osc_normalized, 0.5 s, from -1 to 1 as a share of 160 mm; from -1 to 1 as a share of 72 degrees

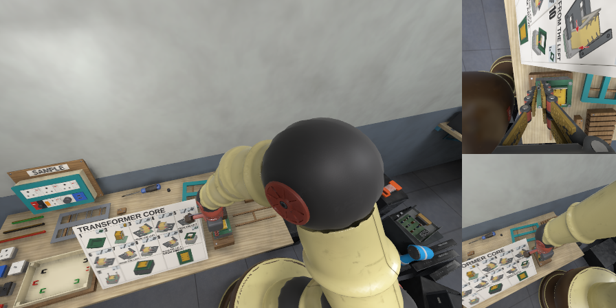R 336 170 895, 0 -1 -100, 100 3 0, 8. Base. Camera 51 176 1684, 64 -15 -75, -22 -97 0

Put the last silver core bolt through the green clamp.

[-0.002, 0.002, -0.004, -0.002, 0.001, 0.000, 0.66, 0.000, 0.000, 0.000]
